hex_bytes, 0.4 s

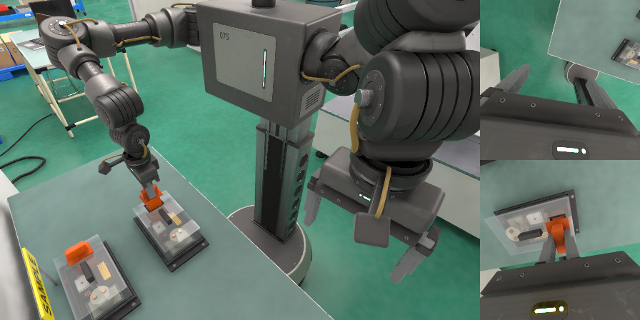R -281 585 540, 0 100 0, -66 0 75, 18. L 141 313 196, 0 100 0, -74 0 68, 110. Base. Camera 719, -1 65 76, 100 2 0

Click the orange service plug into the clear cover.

7F980187D800800800FEE800800800800800800000800800800
